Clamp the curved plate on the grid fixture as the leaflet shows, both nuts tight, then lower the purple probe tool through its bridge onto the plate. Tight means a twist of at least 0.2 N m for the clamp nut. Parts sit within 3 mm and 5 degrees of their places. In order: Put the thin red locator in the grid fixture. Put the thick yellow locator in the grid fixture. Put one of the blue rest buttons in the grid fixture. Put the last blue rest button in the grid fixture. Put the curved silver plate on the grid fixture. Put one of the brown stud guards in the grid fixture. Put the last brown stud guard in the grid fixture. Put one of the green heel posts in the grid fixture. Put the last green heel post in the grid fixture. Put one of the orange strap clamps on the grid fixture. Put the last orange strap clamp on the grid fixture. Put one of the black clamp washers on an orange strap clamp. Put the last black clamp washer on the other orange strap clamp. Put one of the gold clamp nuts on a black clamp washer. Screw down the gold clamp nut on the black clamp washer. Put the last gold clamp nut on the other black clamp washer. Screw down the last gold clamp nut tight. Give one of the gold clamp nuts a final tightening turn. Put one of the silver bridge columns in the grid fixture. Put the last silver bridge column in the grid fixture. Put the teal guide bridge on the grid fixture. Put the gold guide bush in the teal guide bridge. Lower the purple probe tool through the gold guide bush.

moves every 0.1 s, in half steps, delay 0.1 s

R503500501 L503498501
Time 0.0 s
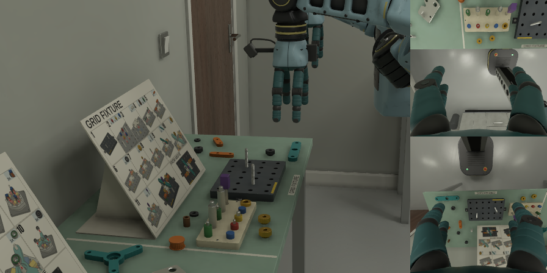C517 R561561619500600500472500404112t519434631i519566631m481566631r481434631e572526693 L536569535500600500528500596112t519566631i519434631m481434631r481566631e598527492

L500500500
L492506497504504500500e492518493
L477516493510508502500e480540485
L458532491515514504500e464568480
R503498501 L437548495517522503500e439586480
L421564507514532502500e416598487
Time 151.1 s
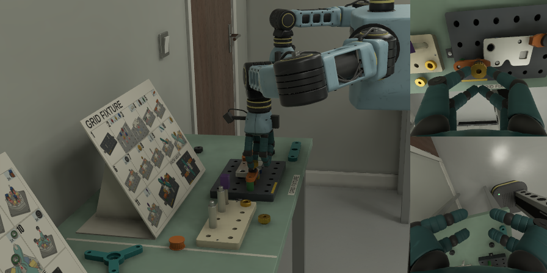C517 R559605735500600500587500450030t519477609i519523609m481523609r481478609e632553758 L526622601500600500543500590022t519519631i519481631m481493626r481507627e540555527

L484500481500646500500
L480500487500646500500
L480500490500646500500e498494501
L479500497500646500500e494492505
L479500501500646500500e491494509
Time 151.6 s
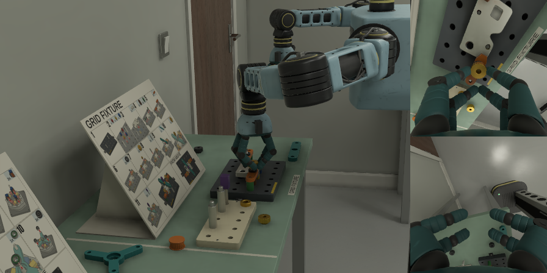C517 R559605735500600500587500450030t519477609i519523609m481523609r481478609e632553758 L523622598500600500600500509022t519519631i519481631m481493626r481507627e542555525

L480500505500646500500e486498513
L482500509500642500500e485498514
L486500511500628500500e485498514
L490500511500608500500e486498513
L495500507501572502500t500489497i500517494r500498499e491498509
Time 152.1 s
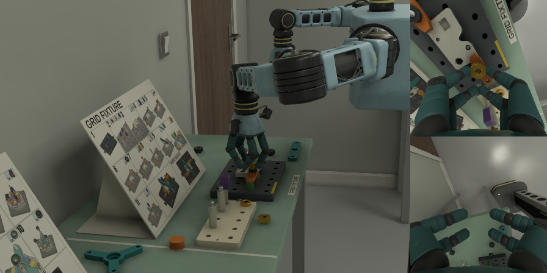C517 R559605735500600500587500450030t519477609i519523609m481523609r481478609e632553758 L518622600501600500563499422022t519518631i519481631m481493626r481507627e540554527

Lm500502500e494498505
hold
L502500499
Lt500491497i500515495m500501500r500499500
Li500514495m500499500r500501500
L502500499500498500500t500496499i500507498
L503498496500494500500t500499500i500501500m500501500r500499500
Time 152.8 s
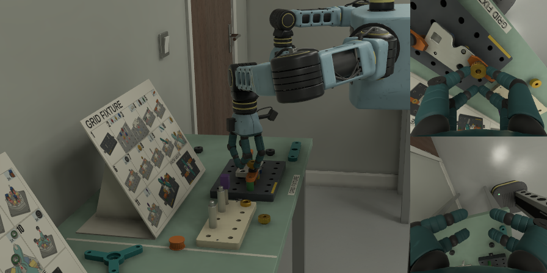C517 R559605735500600500587500450030t519477609i519523609m481523609r481478609e632553758 L518622601500600500543500410022t519518631i519480631m481492627r481507627e539553528

L505488496500480500500t500502500i500498500m500499500r500501500
L505474493500458500500t500504500i500496500m500496500r500504500
L508470489500424500500t500508500i500493500m500488502r500512502
L514476487500390500500m500486503r500514503
L520490486500364500500t500503500i500498500m500487503r500513503
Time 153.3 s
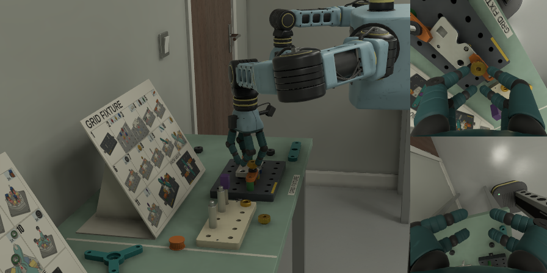C517 R559605735500600500587500450030t519477609i519523609m481523609r481478609e632553758 L518619600500600500561500420031t519523631i519476631m481488628r481512628e540553527

Re498502501 L523496489500352500500m500491502r500509502e511498490
L526498494500346500500r500506501e506500495
L526498499500346500500e506496495
L526500503500344500500
L524500508500344500500m500499500
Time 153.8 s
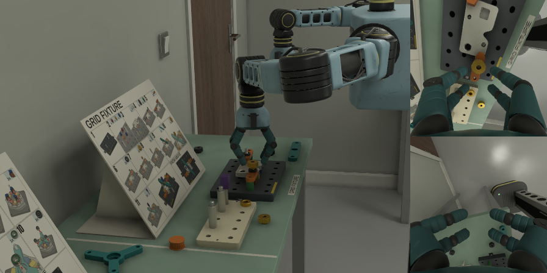C517 R559605735500600500587500450030t519477609i519523609m481523609r481478609e632553758 L523618598500600500600500510037t519526631i519473631m481475631r481525631e542553525

L522500514500344500500
L518500518500344500500
L512500521502344499500e484500517
L509500522502344499500e480498519
L502500523500344500500e481496520
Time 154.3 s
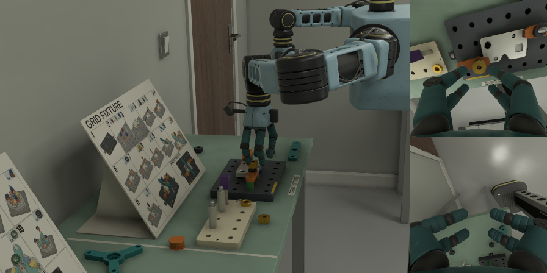C517 R559605735500600500587500450030t519477609i519523609m481523609r481478609e632553758 L526618601500600500536500593037t519526631i519473631m481474631r481526631e540553527

L498500523500344500500e477502522
L493498521500344500500e481502520
L487498520500344500500e483498519
L485500514500344500500
L480500510500344500500
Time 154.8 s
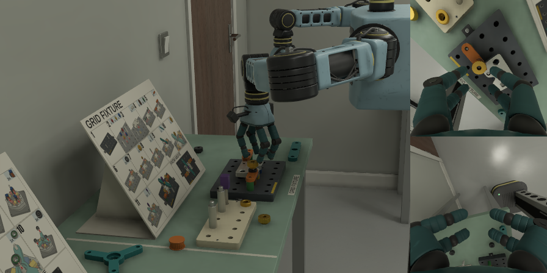C517 R559605735500600500587500450030t519477609i519523609m481523609r481478609e632553758 L525618606500600500433500574037t519526631i519473631m481474631r481526631e537553531

L478500506500344500500
L476498501501346502500
L478498495500346500500
L479498488500344500500e501498497
L481500485500344500500
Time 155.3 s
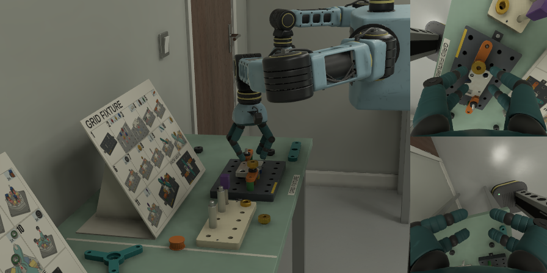C517 R559605735500600500587500450030t519477609i519523609m481523609r481478609e632553758 L521618607500600500404500473037t519526631i519473631m481474631r481526631e535554532

L486500480500344500500
L490500480500356500500
L495500480500374500500
L497500484500408500500
L499500489500446500500
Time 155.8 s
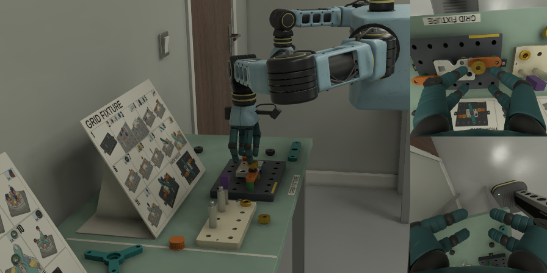C517 R559605735500600500587500450030t519477609i519523609m481523609r481478609e632553758 L518618604500600500476500403037t519526631i519473631m481474631r481526631e537554530

hold
hold
L502498499
hold
Lt500494500i500506500m500506500r500495500
Lt500488500i500512500m500512500r500489500
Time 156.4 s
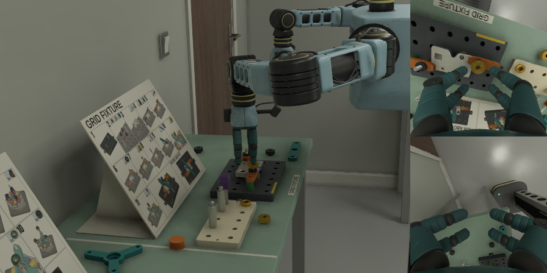C517 R559605735500600500587500450030t519477609i519523609m481523609r481478609e632553758 L517618603500600500499500400037t519526631i519473631m481474631r481526631e538555529

L501500502t500489500r500489500
Lt500496499i500506498m500505499r500495499
L500502500t500498500i500504500m500503500r500497500
L502508499t500496499i500505499m500504499r500497499
L502512499t500492498i500510497m500510497r500491497
